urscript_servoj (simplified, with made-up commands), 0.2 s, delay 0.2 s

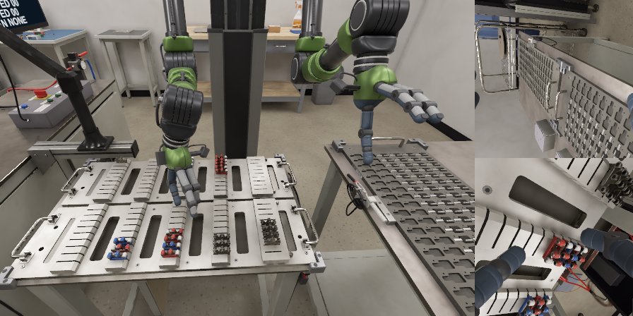R joints -8 13 87 -17 -106 -28, 605 -172 88, 49 9 -87, 68 58 45, 69, tips 0 -34 146, 12 31 147, -12 74 147. L joints 0 14 113 0 -106 0, 671 221 303, 88 0 -47, -47 0 -88, 126, tips 0 75 145, 12 -74 147, -12 -74 147. Torso joints 694. Base. Camera 987 -71 512, -79 6 -61, 6 100 2
right: servoj([-0.1463, 0.2304, 1.5229, -0.3018, -1.8474, -0.4866])
right: rq_move(115)
right: set_thumb([0.000, -0.034, 0.146])
right: set_index([0.012, 0.031, 0.147])
right: set_middle([-0.012, 0.074, 0.147])
left: servoj([0.0009, 0.2504, 1.9793, 0.0033, -1.8418, 0.0032])
left: rq_move(0)
left: set_thumb([0.000, 0.075, 0.145])
left: set_index([0.012, -0.074, 0.147])
left: set_middle([-0.012, -0.074, 0.147])
set_torso([0.694])
set_base([0.000, 0.000, 0.0000])

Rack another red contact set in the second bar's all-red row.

right: servoj([-0.1066, 0.5290, 1.0875, -0.4990, -1.7474, -1.1856])
left: servoj([0.0009, 0.2497, 1.9808, 0.0031, -1.8421, 0.0031])
set_base([0.000, 0.000, 0.0001])
